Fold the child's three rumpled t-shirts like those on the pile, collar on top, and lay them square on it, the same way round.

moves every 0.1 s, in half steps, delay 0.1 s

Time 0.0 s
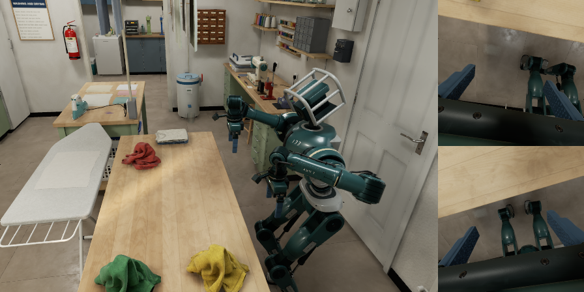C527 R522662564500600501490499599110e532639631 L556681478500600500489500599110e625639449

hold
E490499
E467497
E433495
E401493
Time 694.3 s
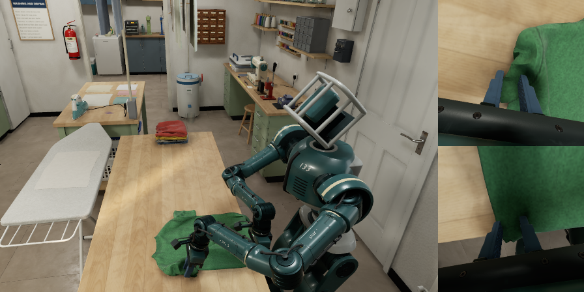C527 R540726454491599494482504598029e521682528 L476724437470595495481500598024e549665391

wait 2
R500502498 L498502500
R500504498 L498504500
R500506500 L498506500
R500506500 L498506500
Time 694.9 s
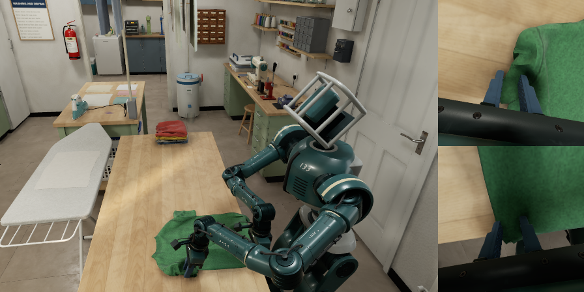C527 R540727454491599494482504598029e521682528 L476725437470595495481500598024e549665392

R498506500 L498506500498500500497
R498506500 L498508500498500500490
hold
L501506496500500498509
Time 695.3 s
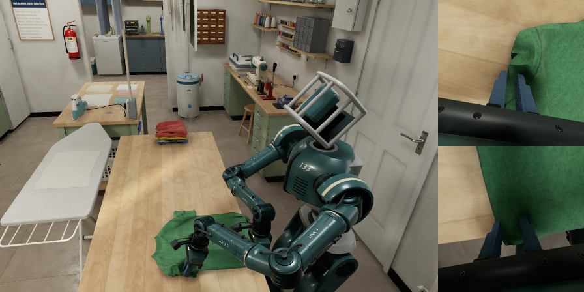C527 R540727454491599494482504598029e521682528 L476726438469595494481500598014e549665392

hold
hold
hold
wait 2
R500506500500500500490 L500506500500500500490
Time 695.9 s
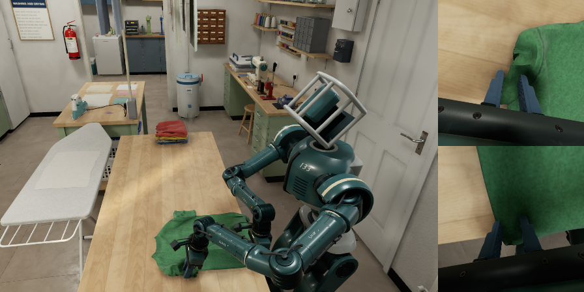C527 R540727454491599494482504598029e521682528 L476725437470595494481500598023e549665392

R500506500500500500490 L500506500500500500490
R498504500498500500490 L500506500500500500490
R498504498498500500491 L500508498500500498493
R498506498500500500491 L500508498498500498493
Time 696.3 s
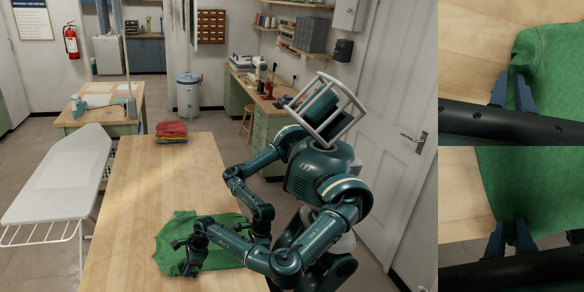C527 R540727454491599494482504598014e521682528 L476725437469595495482499598009e549665392

R500506498500500500495
R500504500
hold
R500506500
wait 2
L501506496500498500495
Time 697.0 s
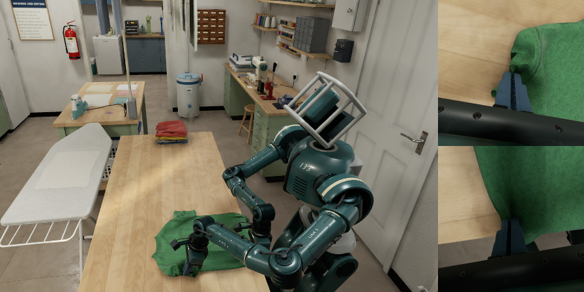C527 R540727454491599494482505598003e521682528 L476726437470595494482500598004e549665392

hold
L500508498
L500508498
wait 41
R498504500 L501506496
R498502500 L501504494
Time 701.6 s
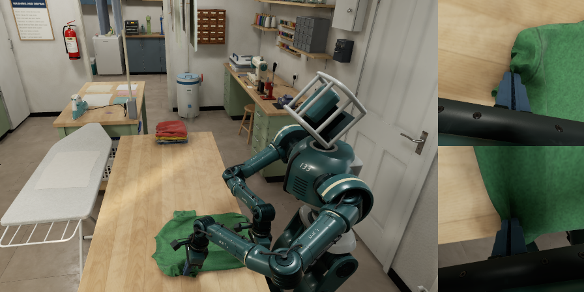C527 R540727454491599494482505598003e521682528 L476726437469595494481500598002e549665392

R500500500 L503498492
R500498498 L504494488500502498500
R503496496500500498500 L506490485
R503494496 L509490481
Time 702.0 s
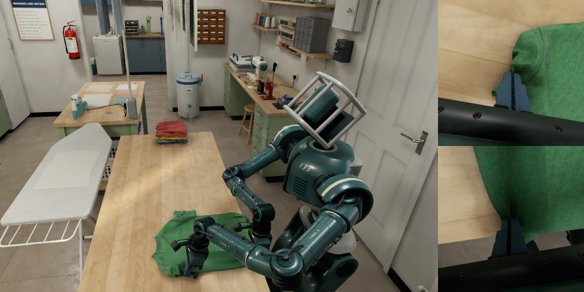C527 R540727453491599494482505598003e521682528 L476725436470595495482500598002e550665391

R503496496 L512494478
R503498494 L512496478
R503500494 L511498483
R503500494 L510500487
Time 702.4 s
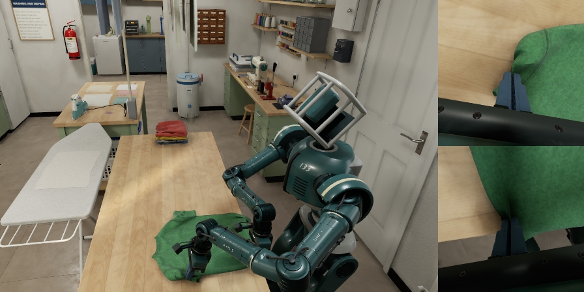C527 R541726452492599494482505598003e522682527 L479723431470595495482500598002e553664388

L507500491
L505500495
R500500498
hold
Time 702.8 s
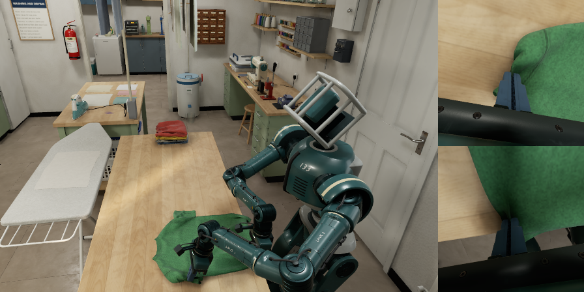C527 R541726452492599494482505598003e522682526 L480723430470595495482500598002e555664386

hold
hold
R500498502 L500498500498500500500
R500494502498500502500 L500494502496500499500
R500490502494500501500 L501488506494500501500
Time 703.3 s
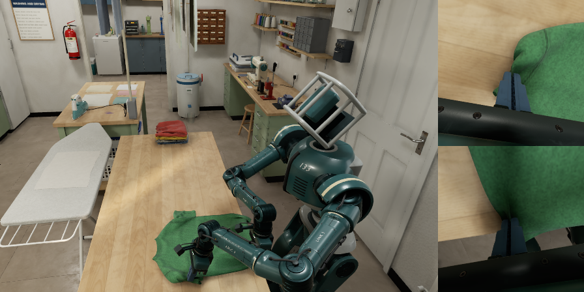C527 R541726452492599494482505598003e522682526 L480723430471595494482501598002e555664386

R499488504492500501500 L500482510492500501500
R499484506488500500500 L498476514490500500500
R499484508486500502500 L497472520488500500500
R498484510484502501500 L496470526486500502500
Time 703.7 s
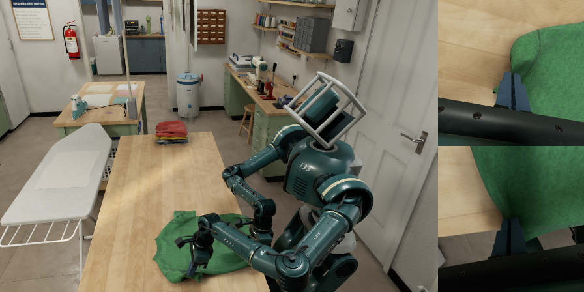C527 R541723453491599486482512598003e521682529 L480719432470595488481507598002e552662388

R496486514484502501500 L497472530484500501500
R496488515484500499500 L497480530484500501500
R497490520484500498500 L497488530484500501500
R497492518486500498500 L495492530484502501500
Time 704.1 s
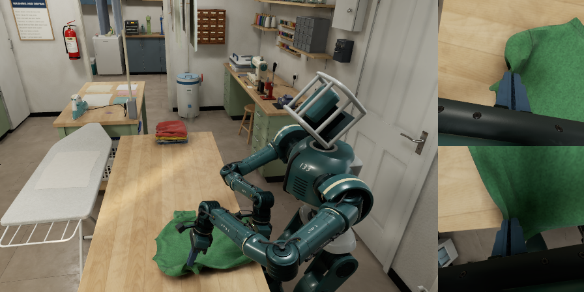C527 R541720456491596475483524596003e519683537 L479713438469592477481518597002e546659394

R497494518488500498500 L493490531484502501500e471486540
R497496518488500498500 L493490533484502501500
R497498520486500498500 L494492536484500501500
R497498520486500498500 L495494534484500501500
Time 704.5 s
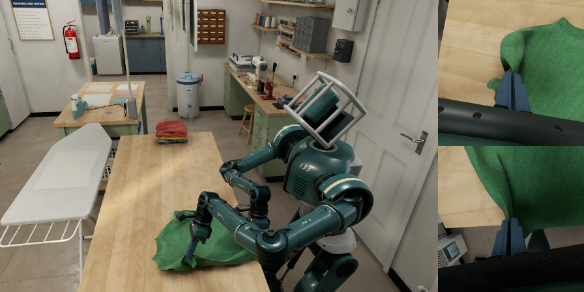C527 R540718460492593465483533593003e519686546 L478712445468589466482529594002e540657402

R497498518486500498500 L495494532484502501500
R495500517486500498500 L495498534484502501500
R497502518486500496500 L494504536484502501500
R497504518488500496500 L492506535486502500500
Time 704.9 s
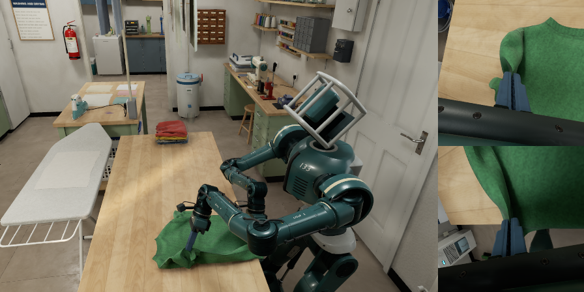C527 R539718463494590456484543589003e520688556 L477711452467584456483541590002e535657412

R496504515488500498500 L493508533486502500500
R496506515488500498500 L495508534486502500500
R498506516486500498500 L495508534486500500500
R497508518486500498500 L493510533486500500500
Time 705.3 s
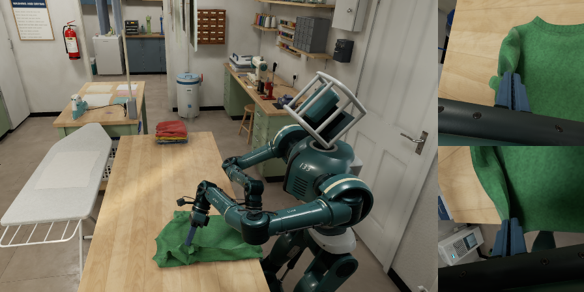C527 R538719467496585448485551585003e522691565 L475712460467579448484550585002e531658423

R497508518486500498500 L493514533486502500500
R498510516488500498500 L495520532488502500500
R498512514488500498500 L498522528490500498500e498508550
R498510512490498498500 L496522524492500499500
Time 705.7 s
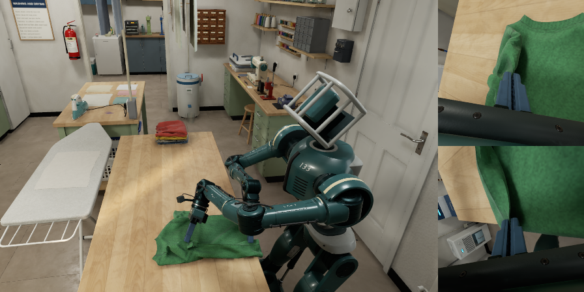C527 R538721470497580440486559580003e526693575 L474716467467573441485558580002e530660435

R498508510492500499500 L495516517494500499500
R499504506494500499500 L496512510496500499500
R500502502496500499500 L499506506496500499500
hold
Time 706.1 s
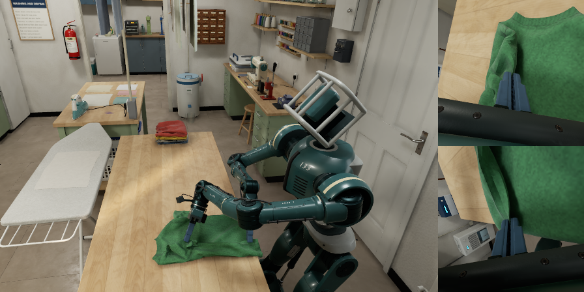C527 R537722472498577436486563576003e529694581 L473719470468571437485561578002e530661443

hold
hold
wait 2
R499500504
R499500506 L498502502
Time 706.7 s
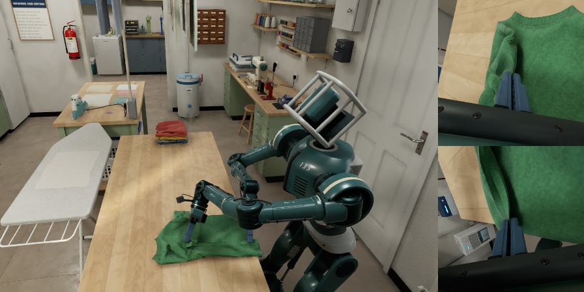C527 R537722472498576436486564576003e530694582 L473719470468571437485562577002e530662444

R498500510498500500500 L497502504
R498500514496500499500 L499504506
R497502520 L499504506
R494502523496500499500e505490531 L497506506502502500500
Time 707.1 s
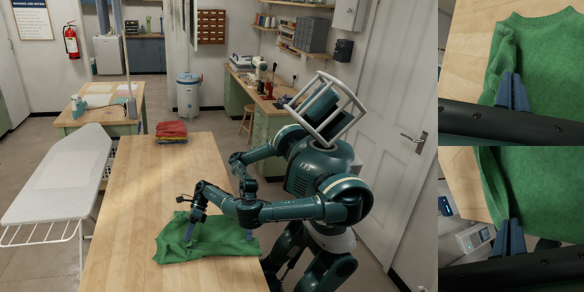C527 R537723475498575434486565575003e531694584 L473720471468571437485562577002e530662445

R495502521496500497500 L499504506
R495502517 L499504504
R498500510498500500500 L500502502500500502500
R501502506
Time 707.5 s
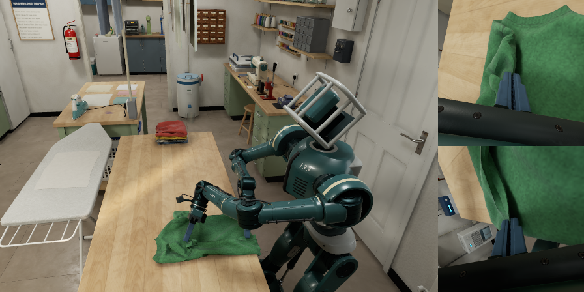C527 R536723479499574433487566574003e532692590 L472721472468571438486561578002e530663445

hold
R500500502
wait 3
R499500504 L502502502
R496502510 L502502502498498500500
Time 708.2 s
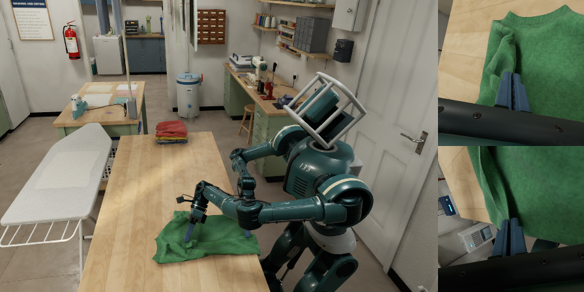C527 R536723480499574433487567573003e533692592 L472721472467571438485561578002e530663445

L502502502
hold
R500500500
hold
